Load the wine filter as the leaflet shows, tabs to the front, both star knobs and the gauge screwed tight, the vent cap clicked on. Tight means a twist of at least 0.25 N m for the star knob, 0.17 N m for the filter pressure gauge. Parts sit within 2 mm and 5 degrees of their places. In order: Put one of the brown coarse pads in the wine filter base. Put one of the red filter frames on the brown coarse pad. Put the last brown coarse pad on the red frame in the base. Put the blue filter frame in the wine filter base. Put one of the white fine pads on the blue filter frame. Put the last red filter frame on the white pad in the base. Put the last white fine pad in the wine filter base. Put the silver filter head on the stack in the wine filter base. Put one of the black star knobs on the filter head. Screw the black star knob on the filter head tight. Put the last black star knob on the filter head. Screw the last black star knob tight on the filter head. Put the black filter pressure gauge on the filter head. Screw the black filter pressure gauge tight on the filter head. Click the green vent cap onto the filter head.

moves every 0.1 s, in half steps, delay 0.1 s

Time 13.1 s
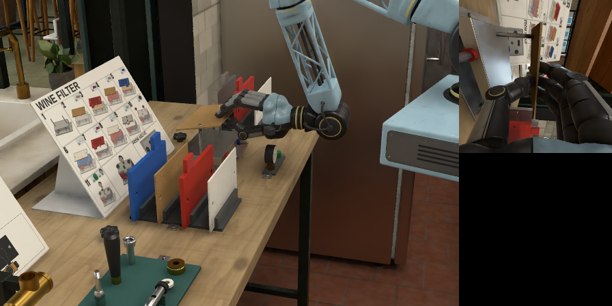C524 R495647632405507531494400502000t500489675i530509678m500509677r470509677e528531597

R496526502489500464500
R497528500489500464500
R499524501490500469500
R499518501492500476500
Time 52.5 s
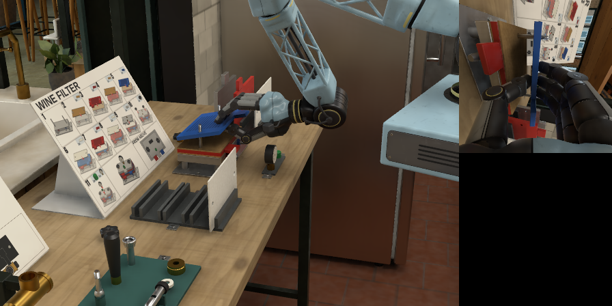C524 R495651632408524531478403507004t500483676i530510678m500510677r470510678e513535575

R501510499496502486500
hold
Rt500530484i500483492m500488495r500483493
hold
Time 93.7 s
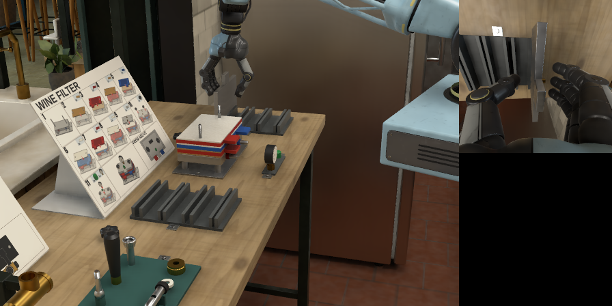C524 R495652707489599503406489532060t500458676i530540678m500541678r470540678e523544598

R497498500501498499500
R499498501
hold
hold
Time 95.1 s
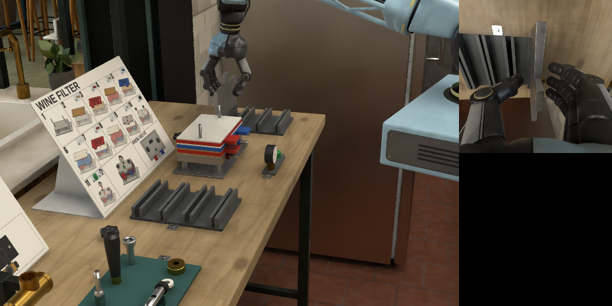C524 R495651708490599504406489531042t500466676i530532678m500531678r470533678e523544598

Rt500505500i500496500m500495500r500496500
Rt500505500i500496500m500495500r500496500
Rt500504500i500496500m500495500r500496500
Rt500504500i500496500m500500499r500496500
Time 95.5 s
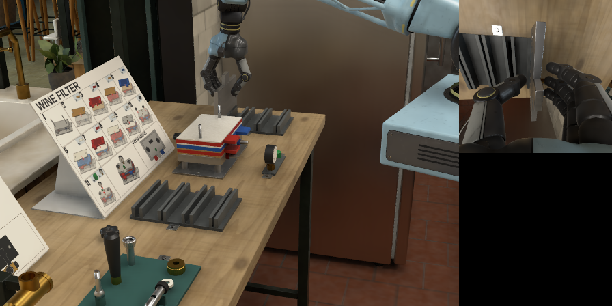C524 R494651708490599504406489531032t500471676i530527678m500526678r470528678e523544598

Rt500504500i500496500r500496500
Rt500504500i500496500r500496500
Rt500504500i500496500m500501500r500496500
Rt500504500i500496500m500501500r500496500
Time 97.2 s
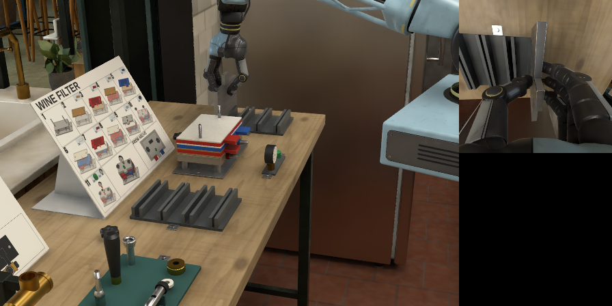C524 R495652708490599504406489531019t500485675i530514678m500527677r470514677e523544598

R500496500i500483493m500484495
R500490500
R500480500
R500456500501500501500
R500432500e505464488
R500404500e508454485
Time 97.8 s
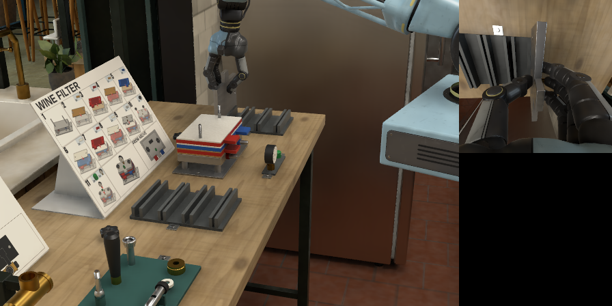C524 R494647708490599504406489531019t500485675i530514678m500527677r470514677e524540597

R501390499e509450484
R501382493e512444481
R502384483499500501500e511440475
R501394469502500507500
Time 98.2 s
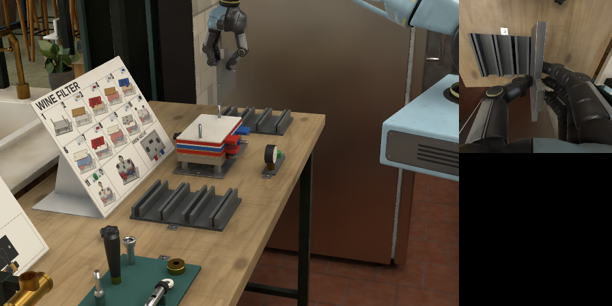C524 R494626707489599505406488531019t500485675i530514678m500527677r470514677e526529593

R503410454504500514500
R504438442507500522500
R505464435509500529500e521406431
R504488429510500533500
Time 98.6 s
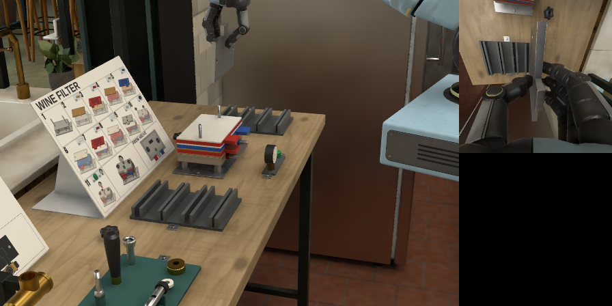C524 R495611698477597508408476530019t500485675i530514678m500527677r470514677e529510580

R503496428512500538500
R504500426512500538500
R506504427512500538500e559422470
R504508426512500538500e557436481
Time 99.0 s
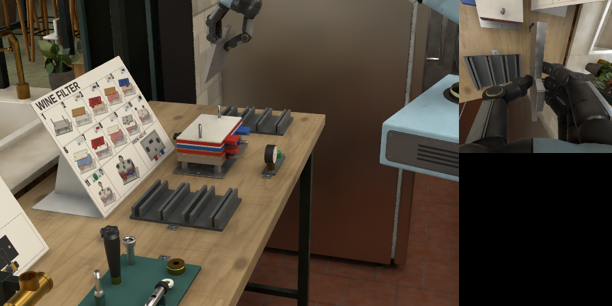C524 R494611683453587516418451527019t500485675i530514678m500527677r470514677e539493571

R504510426512500540500
R506512430511500539500e554460505
R505514432512500538500e538478512
R500518431512498538500e512498513
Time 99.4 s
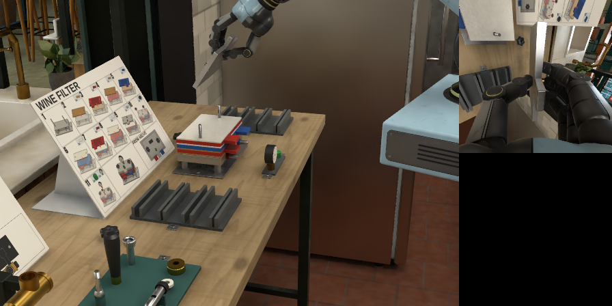C524 R495613669432570524434428522019t500485675i530513678m500527677r470514677e549485570

R500522428512498540500e491516519
R502526429512500540500e479534527
R505528432512500540500
R500530431514498542500
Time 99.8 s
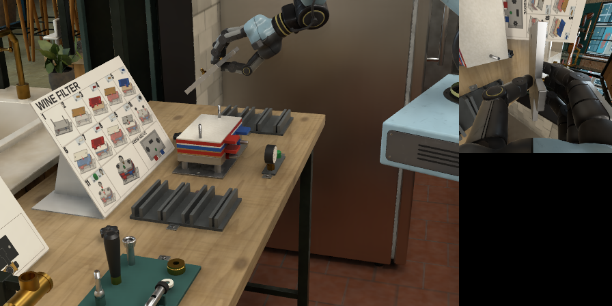C524 R494618655417547529455412515019t500485675i530513678m500527677r470514677e545489574

R500532431514498542500
R500536431514498542500
R500536433512500540500
R501538439512500538500
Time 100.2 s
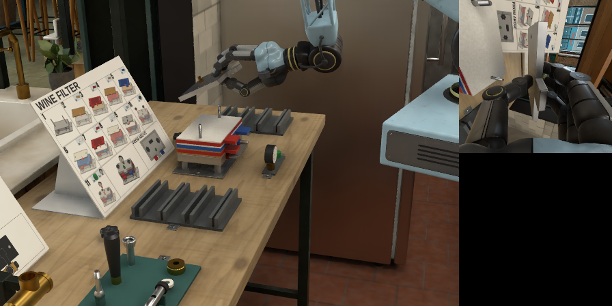C524 R494624641407520532481402506019t500485675i530513678m500527677r470514678e536506584

R500538449509498532500e470604564
R501538466507498522500e485584556
R501534484504498514500
R500534494
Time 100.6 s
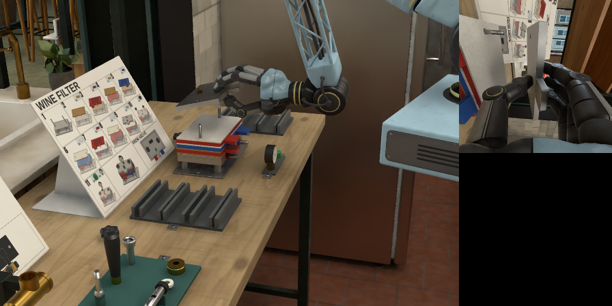C524 R494632632406501533499400500019t500485675i530514678m500527678r470514678e531522594

R499532499
R500524500
R501516499
R500506497
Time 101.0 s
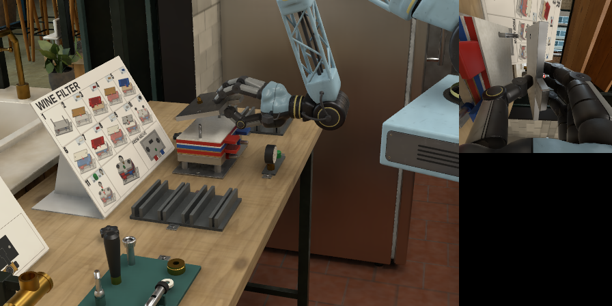C524 R494639632405500532500400500019t500485675i530514678m500527678r470514678e529528597

R500502500
Rt500526487
hold
hold
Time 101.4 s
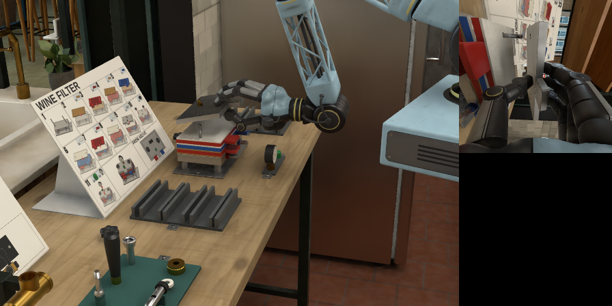C524 R494640632405500532500400500019t500485675i530513678m500527678r470514678e529529597

R500502500
R500506500500502503500
R500514500
R497516500
R499518499500500500500
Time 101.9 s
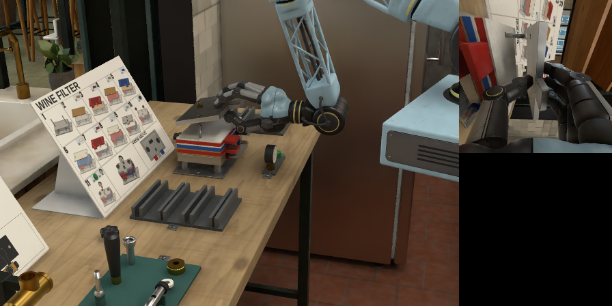C524 R494642632405500532500400500019t500485675i530513678m500527678r470514678e528532598

R500514500498500496500
R501510499493500483500
R500504500491500474500
R499502499491500474500
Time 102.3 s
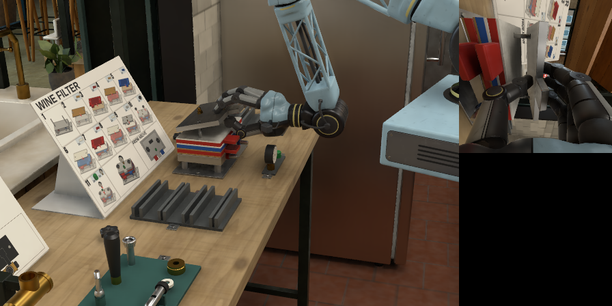C524 R494645632406508532492400503019t500485675i530514678m500527678r470514678e528527595

R500500500492500479500
R500500500495500488500
hold
hold
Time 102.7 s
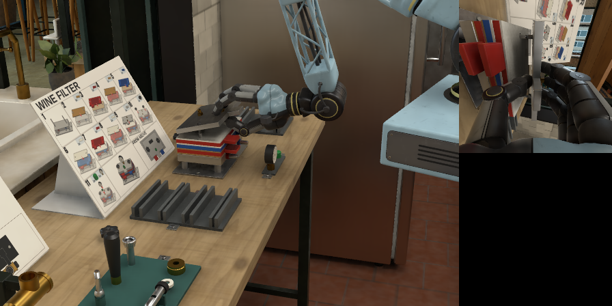C524 R494645632407520532481402507019t500484675i530513677m500526677r470513677e529521591

hold
R500504500498500496500t500514494i500492497m500492498r500492497
R500504500498500493500t500501500i500499500m500499500r500499500
R503500500498500490500t500499500i500501500m500501500r500501500
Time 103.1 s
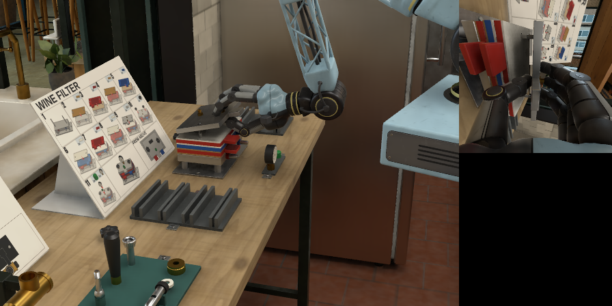C524 R494646632408522532479403507020t500483676i530513677m500526677r470513677e529520590

R504496498496500486500
R508492497495500482500t500501499i500502500m500502500r500502500
R512492495493500478500i500502500m500502500r500502500
R514492494495500479500t500498498i500506500m500505500r500506500e507452458
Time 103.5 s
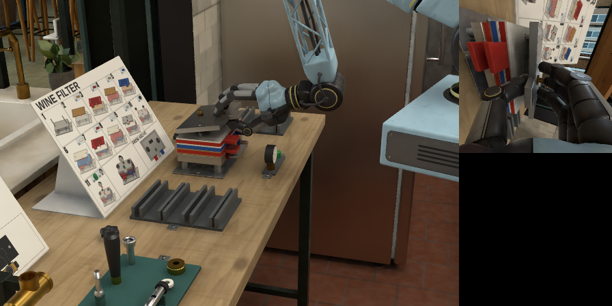C524 R495645631411534531468406510025t500479677i530515678m500528677r470515677e531513585

R512492495495500482500t500491498i500512500m500509500r500511500e499464456
R515494495496500486500t500487498i500515501m500512501r500514501e492476461
R517496496497500489500t500485498i500513501m500512501r500513501e491486468
R515504495t500488498m500507501
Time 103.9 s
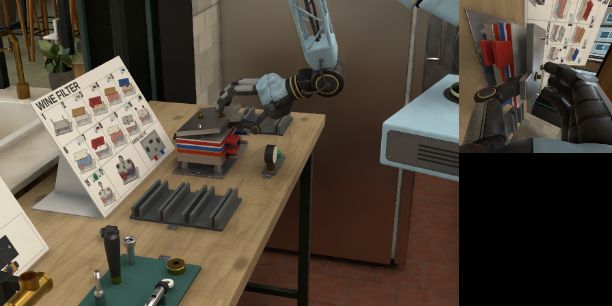C524 R498645631415543529459410513049t500466675i530528678m500539678r470528678e530507578

R512512495498502496500t500492499i500504500r500505500
R508520497498502496500m500499500
R506522500t500499500m500498500
R507522498t500502501m500497500
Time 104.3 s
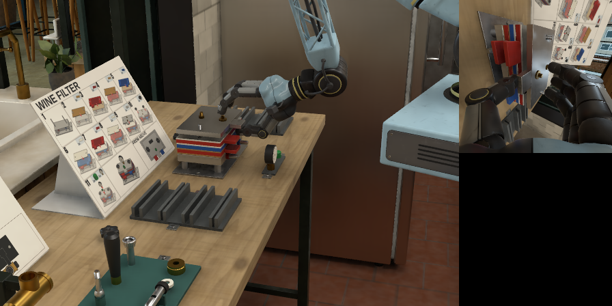C524 R500648630416546529457411514060t500457675i530532678m500541678r470532678e528510578

R511518497500500497500t500505501m500497500
R519512493497500495500t500506501m500497500
R524502492497500492500t500505501m500497500
R524490494495500488500m500497500
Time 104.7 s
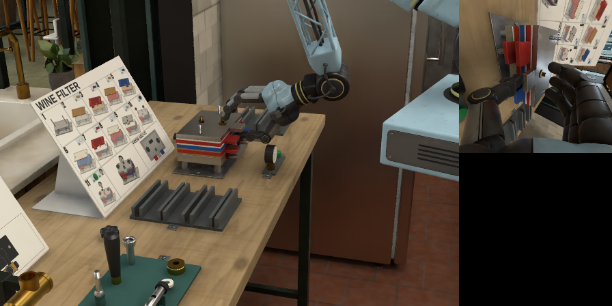C524 R504651629418549529454413515052t500463676i530532678m500538678r470533678e528511578

R518476498495500482500t500503500m500497500
R509460502491500474500m500497500e521428425
R498446509490500469500t500501500m500497500e516422394
R488438513488500465500m500497500e522422385
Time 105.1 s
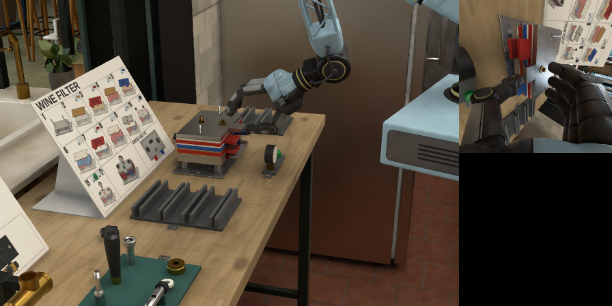C524 R506644629426562525441422520046t500465676i530532678m500534678r470533678e531498566

R487438518488500462500e544418408
R489446522488502462500
R493456523490502467500
R491466522491500468500e535462475
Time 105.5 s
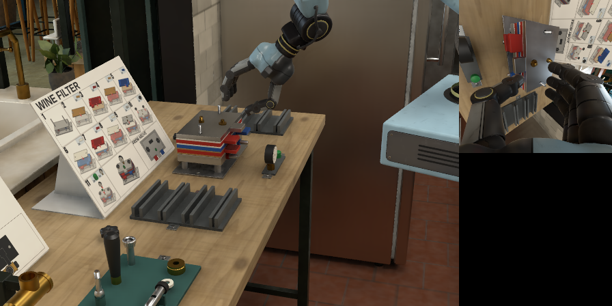C524 R504634632443580519424440526044t500465676i530532678m500532678r470533678e541484553

R490472523491500468500e505486470
R490474523491500471500e473510458
R490476523490500469500e446534446
R492474525488500465500e433548449
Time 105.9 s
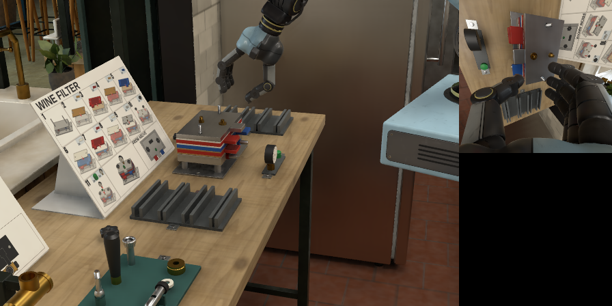C524 R503629637461591513414459529044t500465676i530532678m500532678r470533678e538485545

R492472525488500462500e441548464
R493474526488500462500e451546483
R496478523490502467500
R497486516492502476500
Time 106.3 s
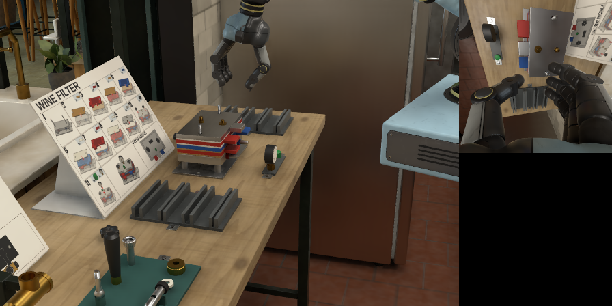C524 R502623642485599506407484532044t500465676i530532678m500532678r470533678e527494540

R496492507496500486500
hold
hold
hold
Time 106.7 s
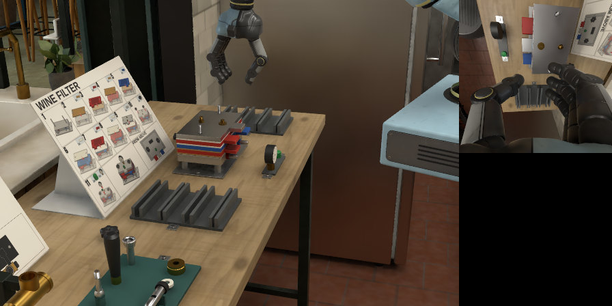C524 R502622642491599504406490532044t500465676i530532678m500532678r470533678e525497540

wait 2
Rt500497501i500505501m500503501r500505502
Rt500483505i500520503m500517504r500523504
Rt500462505i500553501m500537504r500556499
Rt500450500i500581482m500550500r500572487
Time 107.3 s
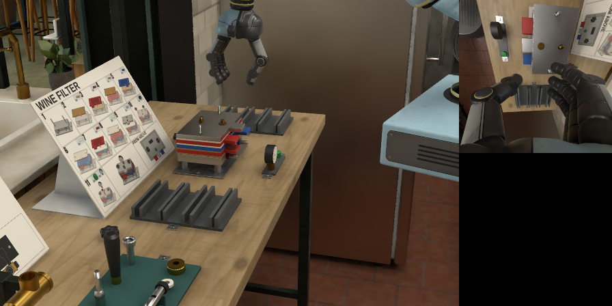C524 R502623642491599504406490532073t500452680i530552682m500548682r470555682e525497540

Rt500459497i500570477m500541496r500562480
Ri500536483m500525495r500541479
Rt500487496i500516489r500521486
Rt500491497i500507494r500511492
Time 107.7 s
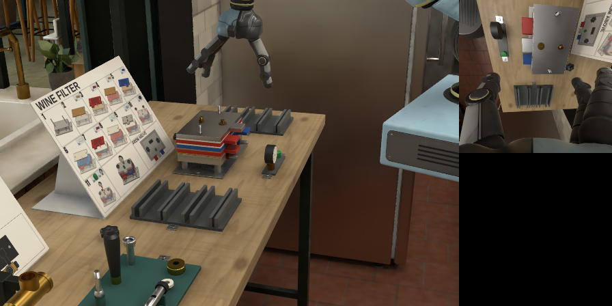C524 R502623642491599504406490532152t500413678i530618663m500589678r470620661e525497540

Rt500494498r500505496
R495500506499500499500t500500499m500496500
R484504518498500496500t500507500m500493500
R465508539497506495500t500510500m500490500
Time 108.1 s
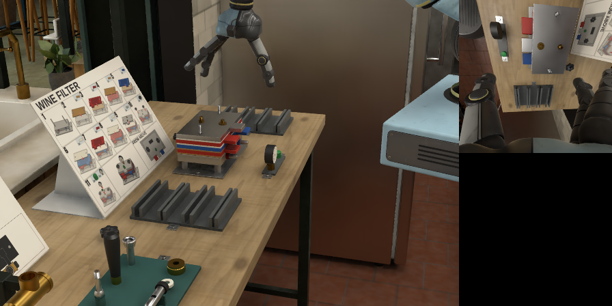C524 R501623644492600504406491532152t500411676i530624658m500586678r470625657e524499541

R443514559497518495500t500511500m500490500e457566539
R426516574498534496500t500510500m500490500e449584548
R420518581498546496500t500508500m500489500e449596557
R420520581497552497500t500507499m500489499e458598565
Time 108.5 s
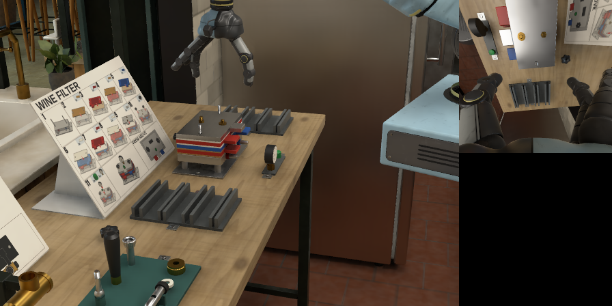C524 R487625657497600503414496551127t500423677i530624657m500573678r470625657e514515551

R421526577497556497500t500506499m500489499e467600570
R421542561497560500500t500506499m500489500e474596565
R423560538499562501500t500507499m500489500e476594548
R429576520502562504500t500508500m500489501e476586530
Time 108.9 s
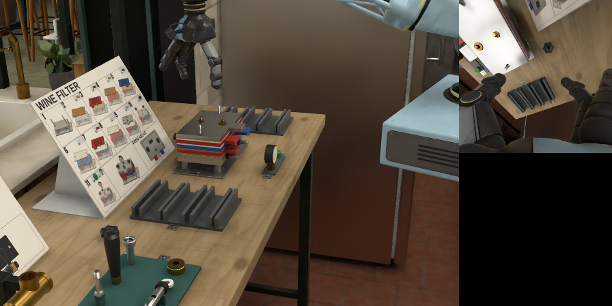C524 R472634669501600500442500582107t500430676i530624657m500560678r470625657e508535564

R435588507502560504500t500509500m500488500e480582517
R449588500502560504500t500509500m500488500e482574511
R467586500502558504500t500509500m500488500e485568505
R483576501502554504500t500509500m500495500
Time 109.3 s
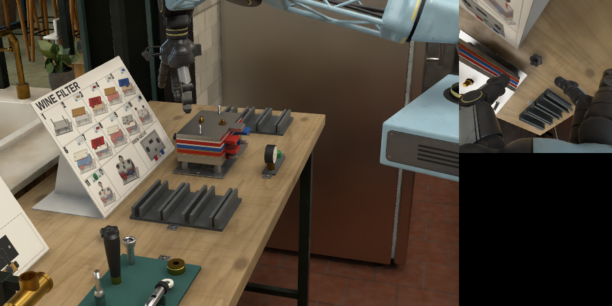C524 R461651670500600501481500598083t500439676i530624657m500546678r470625657e504552567

R494570500502550504500t500510500m500495500
R499556499501536501500t500510500m500497500
R500540500501518501500t500510500
R500524500t500510500
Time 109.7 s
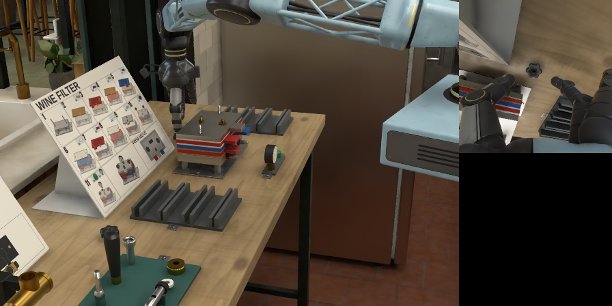C524 R460663670500600501507499600068t500449676i530624657m500541678r470625657e503559568

Rt500507500i500498501m500488498r500499501
Rt500501500i500500499m500499500r500500499
Rt500502500i500501499
Rt500502500
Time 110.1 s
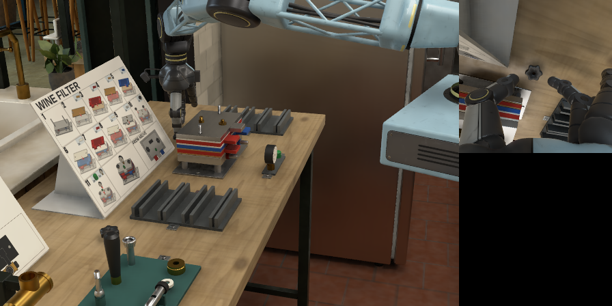C524 R460664670499600501507499600059t500455676i530623657m500537678r470622659e503560568

Rm500503500r500505496
Rr500505496
hold
Rr500502498
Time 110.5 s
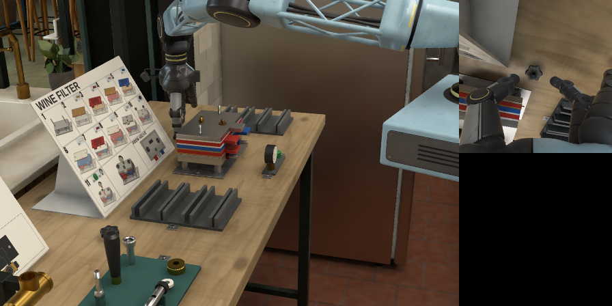C524 R460664670499600501507499600060t500457676i530625657m500540678r470624657e503560568

hold
hold
R500510497500498500500
R497522495499494499500
R497534495499494499500
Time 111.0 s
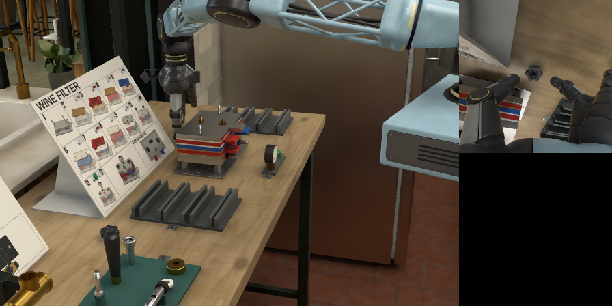C524 R460666670499600501505499600060t500457676i530625657m500540678r470625657e503561568

R499536499499496499500e499526507
R503532500e498526506
R500522500
R499510499
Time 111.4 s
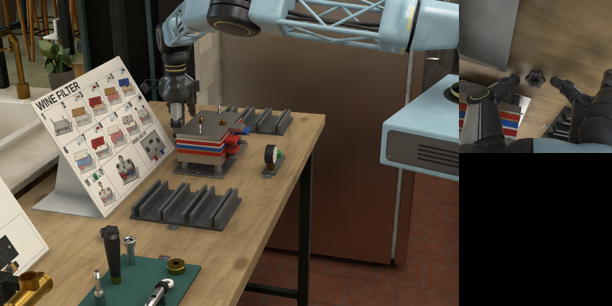C524 R460673670500600500503500600060t500457676i530625657m500540678r470625657e503565569

hold
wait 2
Rt500504500m500497500
Rt500505500m500495500
Rt500505500
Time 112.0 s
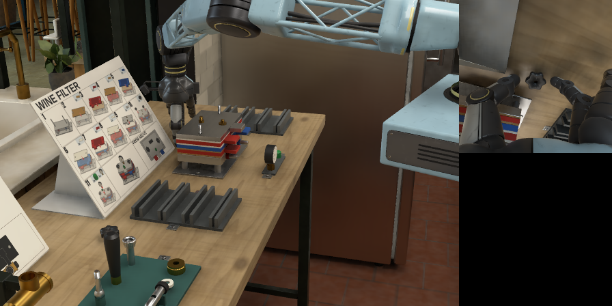C524 R460673669500600500503500600058t500458676i530625657m500539678r470625657e503565569

Rt500505500m500495500
Rt500505500m500495500
Rt500505500m500495500
Rt500505500m500495500
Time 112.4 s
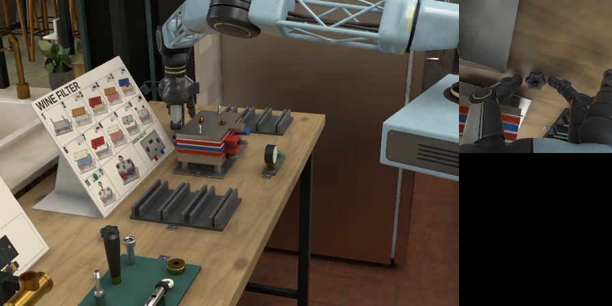C524 R460673669500600500503500600047t500463676i530625657m500533678r470625657e503565569

Rt500505500m500495500
Rt500505500m500495500
Rt500505500m500495500
Rt500505500m500495500
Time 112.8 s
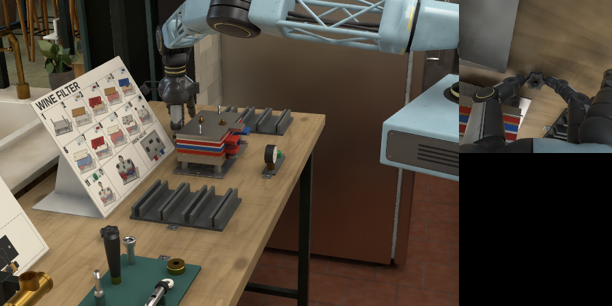C524 R460673669500600500503500600036t500469676i530625657m500528678r470625657e503565569

Rt500505500m500495500
Rt500506498i500499501m500491497r500499501
Rt500517494i500493506m500474490r500494505
Rt500528488m500459479r500493506
Rt500530486i500492506m500456476r500493506
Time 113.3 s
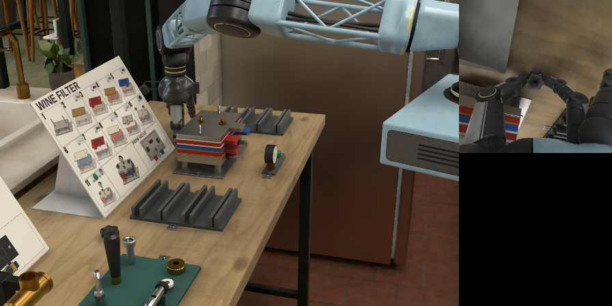C524 R460673669500600500503500600030t500472676i530622659m500525678r470622659e503565569

Rt500531487i500492506m500455476r500492506
Rt500530487i500492506r500492506
R501492501i500492505r500492506
R501480501i500492505r500492505
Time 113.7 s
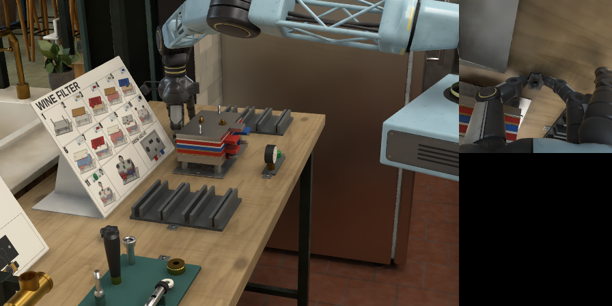C524 R460673669500600500503500600028t500473675i530612667m500525677r470613667e503565569

R500460500i500492505r500492505
R500442500500494500500i500492505
R499422501499466499500i500492505r500494503e507454495
R503410503499438499500i500492504r500495503e508448497
